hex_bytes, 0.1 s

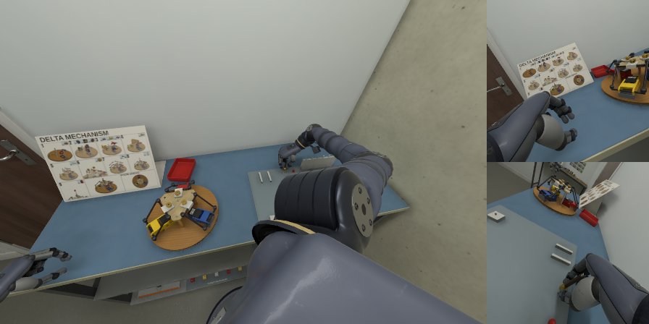R 211 616 561, 1 99 -11, -100 0 -1, 2, tips 15 34 124, 17 58 125, 6 44 66, -10 40 59, -20 38 54. L -544 565 118, 27 88 38, 19 34 -92, 16, tips 15 -31 124, 24 -62 125, 6 -63 126, -10 -40 66, -21 -39 59. Base. Head -55 46. Camera 666, 0 72 70, 100 0 0

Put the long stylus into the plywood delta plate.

85F8CC76681380377FFEC800800800800800800800800800800800800800800800800800800800800800D35800800800800800800800800800800800800800800800800800800800800
